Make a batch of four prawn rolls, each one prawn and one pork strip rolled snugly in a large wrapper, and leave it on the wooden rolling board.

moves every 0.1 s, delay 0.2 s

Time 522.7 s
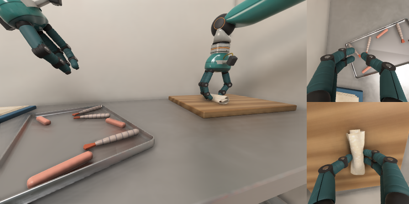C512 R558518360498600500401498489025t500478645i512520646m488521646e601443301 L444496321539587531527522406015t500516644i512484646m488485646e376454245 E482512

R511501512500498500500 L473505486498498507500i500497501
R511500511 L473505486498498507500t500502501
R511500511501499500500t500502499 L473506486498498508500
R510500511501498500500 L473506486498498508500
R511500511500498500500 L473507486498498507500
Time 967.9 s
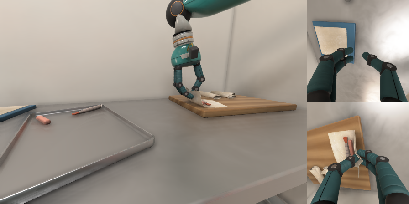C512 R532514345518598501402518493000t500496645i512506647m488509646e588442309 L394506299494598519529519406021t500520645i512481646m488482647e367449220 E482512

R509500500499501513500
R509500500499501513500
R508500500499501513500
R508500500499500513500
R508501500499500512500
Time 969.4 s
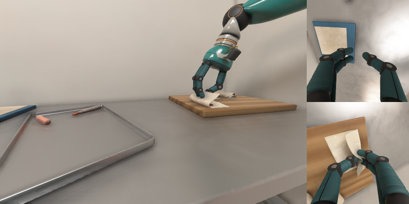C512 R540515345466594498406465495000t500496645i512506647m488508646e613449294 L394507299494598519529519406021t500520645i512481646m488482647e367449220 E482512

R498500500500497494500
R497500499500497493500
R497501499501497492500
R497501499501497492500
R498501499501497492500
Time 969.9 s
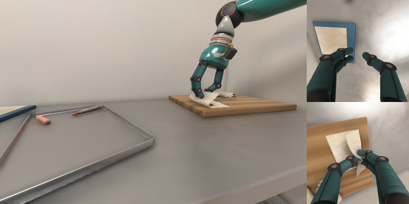C512 R540515345477597498403476490000t500496645i512506647m488508646e609448297 L395507299494598519529519406021t500520645i512481646m488482647e367449220 E482512

R499500500501497492500
R498500499501497494500
R498500499501498496500
hold
R500500500500500499500
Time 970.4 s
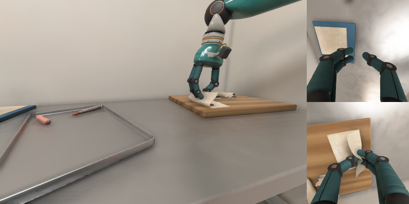C512 R539515344489599499402489485000t500496645i512506647m488508646e605447301 L395507299494598519529519406021t500520645i512481646m488482647e367449220 E482512

Re498496500
hold
hold
hold
hold
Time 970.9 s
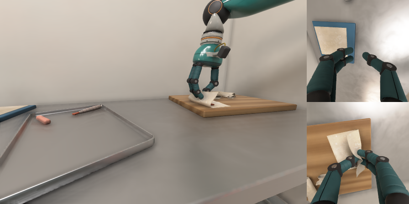C512 R539515344490599499402489485000t500496645i512506647m488508646e604446301 L395506299494598519529519406021t500520645i512481646m488482647e367449220 E482512

R502500501500500498500
R503500501500500496500t500500499i500498499m500499500
R502500501501500496500t500495500i500502500m500501501
R502501500501500496500t500493501i500504500m500502501
Rt500493501i500504500
R500500500i500504500m500502500
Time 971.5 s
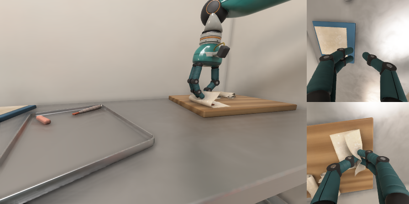C512 R540515345495600499401495485000t500492645i512508647m488509647e603446302 L395506299494598519529519406021t500520645i512481646m488482647e367449220 E482512

Rt500498500
Ri500502500
Ri500500499
Ri500499500
hold
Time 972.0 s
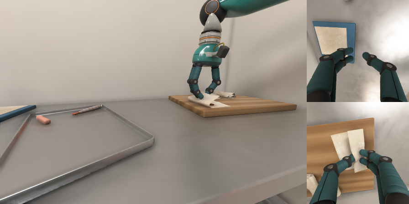C512 R540515345496600499401496485006t500488646i512512646m488511647e602445302 L394506299494598519529519406021t500520645i512481646m488482647e367449220 E482512

R500500500500500499500t500496500i500503501m500503500
R501500500500500497500i500503500
R502500500501500496500t500497500m500503500
R502500501501500496500
R500499500501500496500
hold
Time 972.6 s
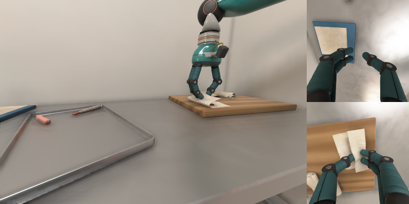C512 R541515345500600500401500485012t500484646i512514647m488514647e601445302 L395506299494598519529519406021t500520645i512481646m488482647e367449220 E482512

R500500500
hold
hold
R501500500500500499500t500496500i500504500m500504500
R502499501500500498500
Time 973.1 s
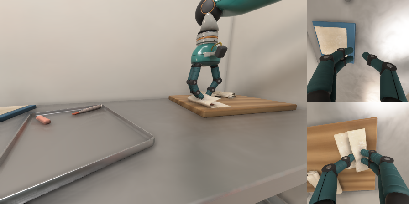C512 R541515345503600501401503485013t500484646i512514647m488514647e600445303 L395506299494598519529519406021t500520645i512481646m488482647e367449220 E482512

R502499501
R501500500
R501500500500499500500
R501498500500498500500
R501495501500497501500
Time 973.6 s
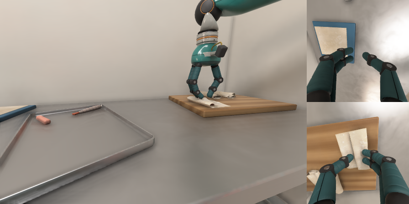C512 R541514345505600501401505485020t500481646i512518647m488518647e600445303 L395506299494598519529519406021t500520645i512481646m488482647e367449220 E482512

R501494501499496502500
R502494501499495503500
R503494502500495503500
R502496501500497502500
R501499500
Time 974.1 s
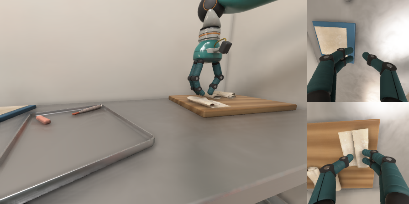C512 R542512346501600500403501477020t500480646i512518647m488518647e601445302 L395506299494598519529519406021t500520645i512481646m488482647e367449220 E482512

hold
hold
R500500500500511500500t500496500i500504500m500504500
R500500500500524500500t500492500i500508500m500508500
R500501500500536500500e499497499
R500501500500545500500
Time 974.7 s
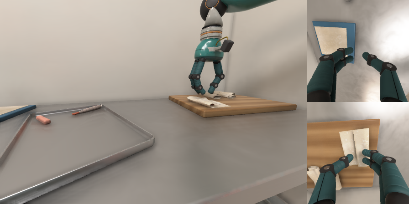C512 R543511346500600500401500487024t500479646i512520647m488520647e602445301 L395506299494598519529519406021t500520645i512481646m488482647e367449220 E482512

R499499500500550501500
R500499500500551501500e500496499
R501500500500551500500
R500500500500550500500
R500501500499550500500
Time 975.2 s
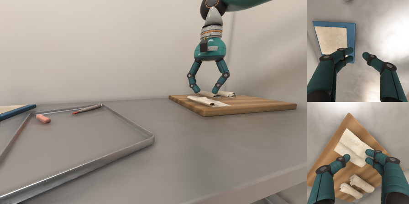C512 R543511346500600500421500562036t500473646i512526647m488526647e602443301 L395506299494598519529519406021t500520645i512481646m488482647e367449220 E482512

R500500500500551500500e498496499
R500500500500551500500
R500499499500550500500
R500499500500551500500
R500500500500551500500e499495499
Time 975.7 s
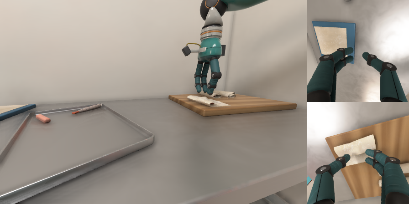C511 R543507350500600500515500599036t500473646i512526647m488526647e602437305 L395502302494598519529519406021t500520645i512481646m488482647e368445223 E482512

R500500500500551500500
R500500500500549500500
R500501500500540500500
R500500500500528500500
R500500500500515500500e499496499
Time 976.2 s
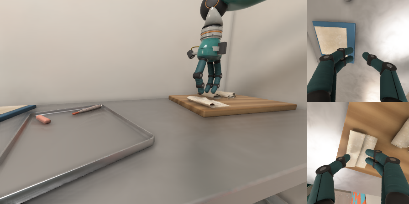C512 R543511346500600500585500552036t500473646i512526647m488526647e601440301 L394506299494598519529519406021t500520645i512481646m488482647e367449220 E482512

R500500500500505500500
hold
hold
R497501498500499499500
R494502495501499498500
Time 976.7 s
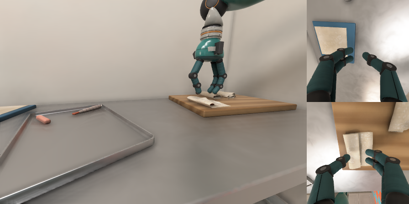C512 R542511346500600500596500527036t500473646i512526647m488526647e601440300 L394506299494598519529519406021t500520645i512481646m488482647e367449220 E482512

R492503495
R493505496500500499500
R494506498500500499500
R496506499500500499500
R498504499
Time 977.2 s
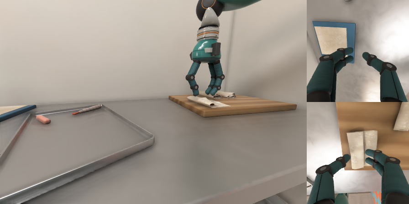C512 R539513344502600501596498528036t500473646i512526647m488526647e598439302 L395506299494598519529519406021t500520645i512481646m488482647e367449220 E482512

hold
hold
R499501500
R499502500
R498503501
R498503500
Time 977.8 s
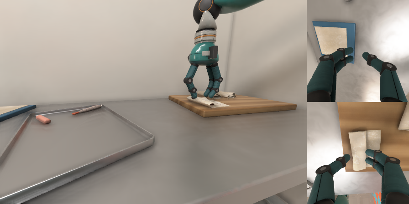C512 R538514343503600501596497528036t500473646i512526647m488526647e597440303 L395506299494598519529519406021t500520645i512481646m488482647e367449220 E482512

R499504500
R499505500
R500505500
R501505500
R501504500
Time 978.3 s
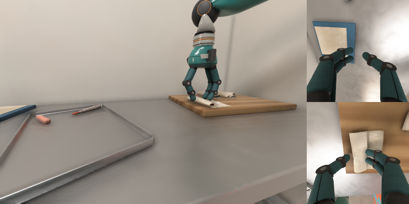C512 R538516344503600501596497528036t500473646i512526647m488526647e597440304 L395506299494598519529519406021t500520645i512481646m488482647e367449220 E482512

R501503501
hold
R500500500
hold
hold
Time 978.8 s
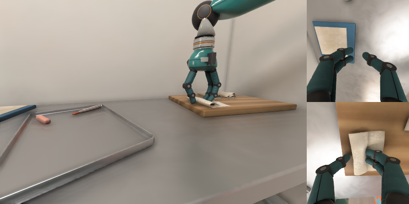C512 R538518344503600501596497528036t500473646i512526647m488526647e597441304 L394506299494598519529519406021t500520645i512481646m488482647e367449220 E482512

Rt500505500i500496500m500496500
Rt500506500i500495500m500495500
R501500500i500495500m500495500
Rt500504500i500495500m500495500
R501501500t500504499i500498499m500497499
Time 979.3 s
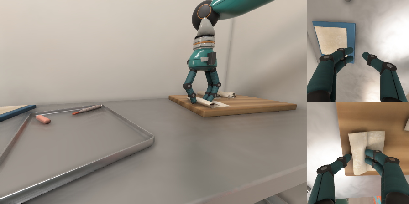C512 R538518344503600501596497528029t500477646i512523647m488523647e597441304 L394506299494598519529519406021t500520645i512481646m488482647e367449220 E482512

R501501500t500504499i500498499
R501500500i500498499m500498499
Ri500498500
hold
hold
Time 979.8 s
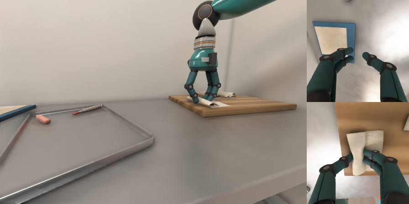C512 R539518344503600501596497528022t500481645i512520646m488519646e597441303 L394506299494598519529519406021t500520645i512481646m488482647e367449220 E482512

R501500500500498500500
R502500501500495500500
R503500501500492500500
R504500502500490500500
R505501502500487500500m500499500
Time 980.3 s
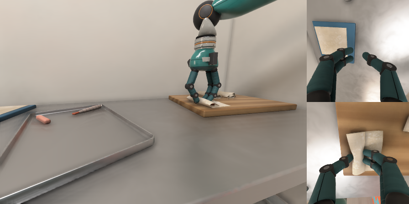C512 R539518344503600501595497532021t500481645i512520646m488519646e598441303 L395506299494598519529519406021t500520645i512481646m488482647e367449220 E482512

R505501503499485499500
R505500502499484499500
R504500502500483500500e502499498
R504500502500482500500
R502500501499481500500
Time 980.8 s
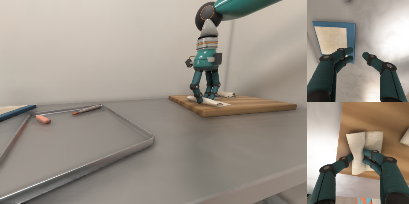C512 R542518345503600501582497557021t500481645i512520646m488519646e599442303 L394506299494598519529519406021t500520645i512481646m488482647e367449220 E482512

R501501500499477500500
R500501500499473500500
R500500500499471500500
R501500500499471499500e500499500
R500500500499471499500
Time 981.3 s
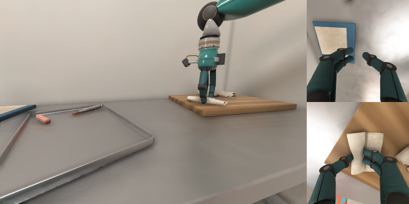C512 R542518345503600501549498587021t500481645i512520646m488519646e600443302 L395506299494598519529519406021t500520645i512481646m488482647e367449220 E482512

R499500500499470500500
R500501500499470500500
R500501500499471500500
R500501500499471500500e500499500
R500500500499471500500
